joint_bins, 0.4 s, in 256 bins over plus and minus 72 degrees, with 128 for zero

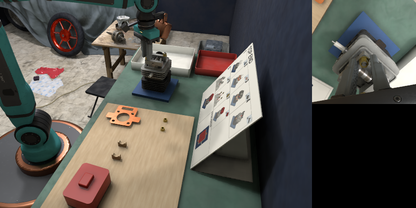R joints -5 -6 106 0 80 -28, 596 45 960, 0 0 -100, -54 84 0, 21. Camera 543 -861 1442, 8 77 -63, 100 -10 0

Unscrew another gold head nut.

128 128 128 128 128 211 49
